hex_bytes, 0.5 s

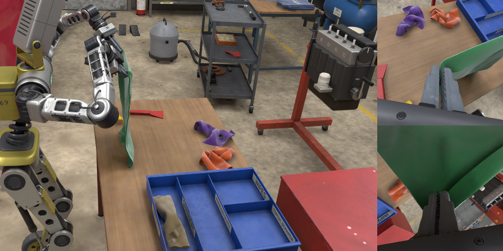R -208 702 1646, 45 72 52, -24 -47 85, 3. L -265 697 1910, 67 69 -28, -38 0 -93, 5. Base. Camera 1130, 4 49 87, 100 -7 0

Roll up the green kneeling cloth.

78D6F8A7186A7EB80CFFF7926E9A788597AF7A1EFD800800800
